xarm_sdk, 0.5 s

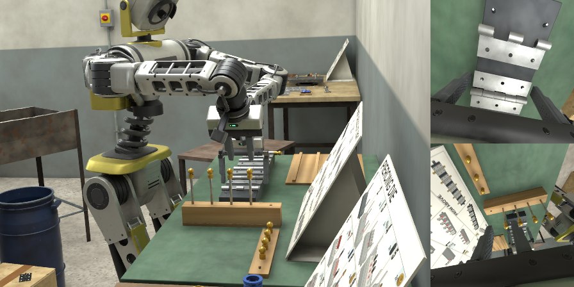R 511 -342 205, -16 50 -85, -96 -29 0, 33. L 358 -17 44, -1 0 -100, -96 -29 1, 110. Base. Camera 1067 -1470 511, -47 86 -22, 88 47 -5
right.set_servo_cartesian([510.7, -342.3, 205.1, 179.9, 31.9, -73.0])
right.set_gripper_position(251)
left.set_servo_cartesian([357.5, -16.8, 44.1, 179.6, 0.0, -72.9])
left.set_gripper_position(850)
base.move(0.0, 0.0, 0.0)

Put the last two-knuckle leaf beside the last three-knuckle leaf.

right.set_servo_cartesian([510.6, -342.2, 205.1, 180.0, 31.8, -73.0])
left.set_servo_cartesian([402.9, 21.0, 81.5, 179.7, -0.1, -72.9])
